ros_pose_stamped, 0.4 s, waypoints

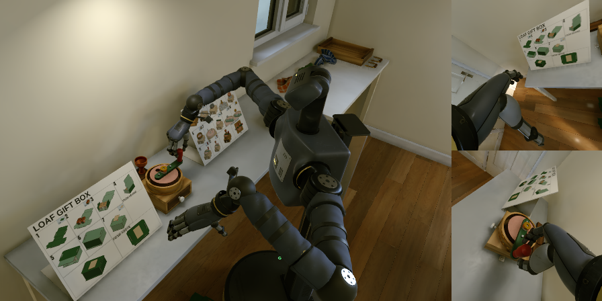R 468 -295 987, 0 0 -100, 77 63 0, 35, tips 15 21 124, 24 72 126, 6 71 125, -10 42 59, -22 40 53. L 454 284 1138, 0 0 -100, -98 18 0, 96, tips 15 28 114, 21 -121 114, 4 -122 115, -13 -122 112, -29 -118 91. Base. Camera 545 941 1954, -18 -77 -61, -98 17 7
right_pose: {position: {x: 0.4677, y: -0.2949, z: 0.9873}, orientation: {x: 0.428, y: 0.904, z: -0.001, w: 0.000}}
right_gripper: {position: 0.0355}
right_thumb: {thumb_x: 0.0151, thumb_y: 0.0211, thumb_z: 0.1244}
right_index: {index_x: 0.0243, index_y: 0.0719, index_z: 0.1259}
right_middle: {middle_x: 0.0064, middle_y: 0.0712, middle_z: 0.1252}
right_ring: {ring_x: -0.0099, ring_y: 0.0418, ring_z: 0.0586}
right_little: {little_x: -0.0220, little_y: 0.0403, little_z: 0.0533}
left_pose: {position: {x: 0.4542, y: 0.2839, z: 1.1377}, orientation: {x: -0.640, y: 0.768, z: -0.001, w: 0.001}}
left_gripper: {position: 0.0960}
left_thumb: {thumb_x: 0.0153, thumb_y: 0.0276, thumb_z: 0.1141}
left_index: {index_x: 0.0207, index_y: -0.1214, index_z: 0.1142}
left_middle: {middle_x: 0.0042, middle_y: -0.1217, middle_z: 0.1154}
left_ring: {ring_x: -0.0128, ring_y: -0.1217, ring_z: 0.1119}
left_little: {little_x: -0.0286, little_y: -0.1180, little_z: 0.0911}
base: {forward: 0.0000, left: 0.0000, turn_left: 0.000}

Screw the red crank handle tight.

right_pose: {position: {x: 0.4682, y: -0.2954, z: 0.9871}, orientation: {x: 0.079, y: 0.997, z: -0.002, w: 0.001}}
right_gripper: {position: 0.0358}
right_thumb: {thumb_x: 0.0152, thumb_y: 0.0208, thumb_z: 0.1244}
right_index: {index_x: 0.0243, index_y: 0.0725, index_z: 0.1259}
right_middle: {middle_x: 0.0064, middle_y: 0.0717, middle_z: 0.1251}
right_ring: {ring_x: -0.0099, ring_y: 0.0410, ring_z: 0.0645}
right_little: {little_x: -0.0210, little_y: 0.0395, little_z: 0.0576}
left_pose: {position: {x: 0.4546, y: 0.2844, z: 1.1374}, orientation: {x: -0.640, y: 0.768, z: -0.001, w: 0.001}}
left_thumb: {thumb_x: 0.0152, thumb_y: 0.0274, thumb_z: 0.1142}
left_index: {index_x: 0.0210, index_y: -0.1216, index_z: 0.1141}
left_middle: {middle_x: 0.0042, middle_y: -0.1216, middle_z: 0.1154}
left_ring: {ring_x: -0.0129, ring_y: -0.1219, ring_z: 0.1118}
left_little: {little_x: -0.0285, little_y: -0.1181, little_z: 0.0919}
